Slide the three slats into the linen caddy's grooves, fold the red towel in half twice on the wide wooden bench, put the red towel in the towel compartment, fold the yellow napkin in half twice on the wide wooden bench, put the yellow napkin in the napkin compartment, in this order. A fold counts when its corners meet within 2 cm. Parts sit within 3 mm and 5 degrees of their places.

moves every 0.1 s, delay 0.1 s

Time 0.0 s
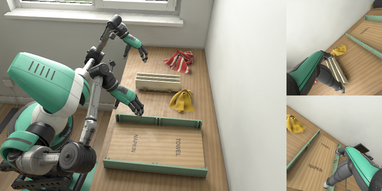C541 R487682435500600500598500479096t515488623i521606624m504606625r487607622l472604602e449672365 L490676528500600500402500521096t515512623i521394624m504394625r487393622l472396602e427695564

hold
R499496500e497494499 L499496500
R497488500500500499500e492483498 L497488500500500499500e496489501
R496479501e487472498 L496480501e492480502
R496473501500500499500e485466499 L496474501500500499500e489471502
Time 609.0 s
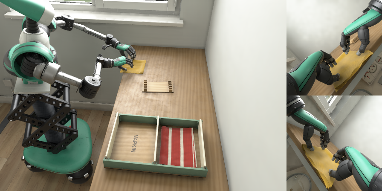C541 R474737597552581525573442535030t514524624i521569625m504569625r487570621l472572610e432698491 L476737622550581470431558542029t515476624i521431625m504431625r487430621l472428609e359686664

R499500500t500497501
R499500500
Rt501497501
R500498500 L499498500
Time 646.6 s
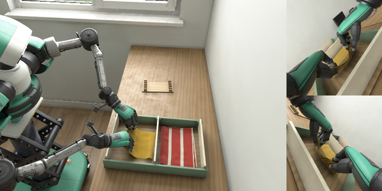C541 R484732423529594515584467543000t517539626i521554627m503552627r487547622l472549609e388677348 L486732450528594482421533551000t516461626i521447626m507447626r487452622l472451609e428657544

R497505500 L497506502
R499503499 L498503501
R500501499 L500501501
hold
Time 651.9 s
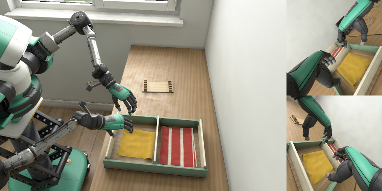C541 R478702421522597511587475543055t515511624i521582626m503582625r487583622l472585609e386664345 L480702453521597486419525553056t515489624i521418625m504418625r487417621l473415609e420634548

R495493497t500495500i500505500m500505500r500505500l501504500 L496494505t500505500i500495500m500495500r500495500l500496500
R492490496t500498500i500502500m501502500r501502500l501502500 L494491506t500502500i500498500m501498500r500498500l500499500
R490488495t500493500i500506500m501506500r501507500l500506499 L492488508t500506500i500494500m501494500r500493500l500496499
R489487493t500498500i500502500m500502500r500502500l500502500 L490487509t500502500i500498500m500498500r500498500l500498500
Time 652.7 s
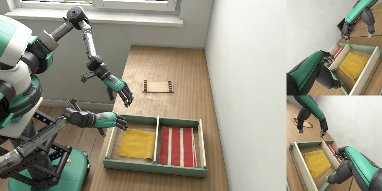C541 R470693416522597511587475543074t515502624i521592626m504591626r488592622l472593608e377661341 L474693460521597486419525553073t515497624i521409625m504409625r487409622l473408608e413630556

R485492491500501500500t500492500i500507500m500508500r500507500l500506497 L488492511t500507500i500493500m500493500r500493500l499493497
R485492492500502500500t500497500i500503500m500503500r500503500l500504498 L487491510t500501500i500498500m500498500r500498500l500498499
R485493492500502500500t500493500i500508500m500508500r500508499l500507497 L487492510500499501500t500506500i500493500m500493500r500493500l500495498
R485493492500502500500t500497500i500503500m500503500r500504499l499506497 L487493510t500502500i500498500m500498500r500498500l500499499
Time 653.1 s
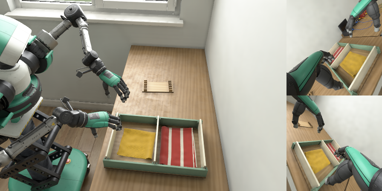C541 R463689411523597511588475540091t514493625i522600626m504600626r487600622l473597606e370661338 L468689465521597486418525551086t514504624i521402626m504403625r487402622l472402606e409630562

R486493493500502500500t501493499i500507499m500508500r500508500l499509496 L488494510501499500500t501507500i500493500m500493500r500493500l500495497
R488494495t501497499i499502499m500503499r500503500l499505498 L490495509t501502500i500499500m500498500r500498500l500498499
R492496496500501501500t500496499i500504499m500505500r500504500l499505497 L493496506t500506499i500494499m500493500r500493500l500496498
R496498497 L496497504t500504499i500496499m500495500l500498499
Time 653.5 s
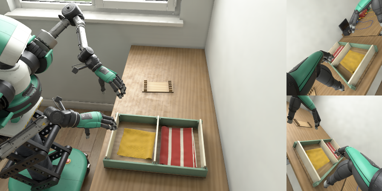C541 R458687409523597510589475538096t515489623i521605624m504605625r487605622l472603603e365660337 L464688468521597487417525551096t515509624i521397625m504397626r487396622l472398604e405630566

Rm500502500l500502499 Ll500497498
R500499500l501500500
Rl501500500 Ll500499500
Ll500501501
Rl499501500 Ll500501501
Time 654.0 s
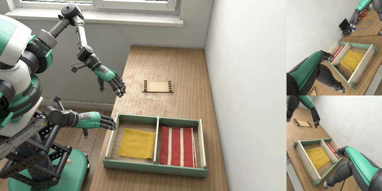C541 R458687409523597510589475538096t515488623i521606624m504606625r487606622l473604602e365660337 L464687468521597487417525551096t515512623i521394624m504394626r487393622l472396602e405630566

Ll500499500
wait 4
Rl500501499
hold
hold
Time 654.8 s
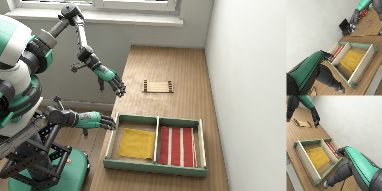C541 R458687409523597510589475538096t515488623i521606624m504606625r487606622l472602604e365660337 L464687468521597487417525551096t515512623i521394624m504394626r487393622l473397603e405630566

hold
hold
hold
hold
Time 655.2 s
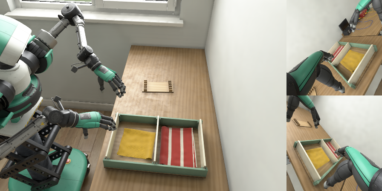C541 R458687409523597510589475538096t515488623i521606624m504606625r487606622l472601604e365660337 L464687468521597487417525551096t515512623i521394624m504394626r487393622l473397603e405630566

done
